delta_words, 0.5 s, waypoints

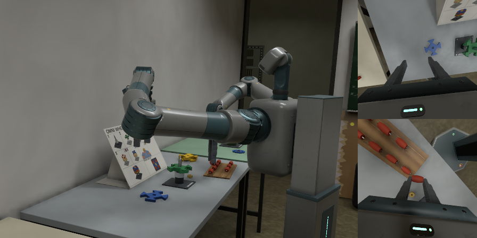R 190 443 1792, 0 100 0, 23 0 -97, 39. L -133 277 1370, 0 100 1, 39 -1 92, 75. Base. Camera 540, 1 13 99, 100 -4 0

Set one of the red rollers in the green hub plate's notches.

R left 99 up 34 near 51 ccw 36 close 39 L right 0 tipaway 0 B500500500
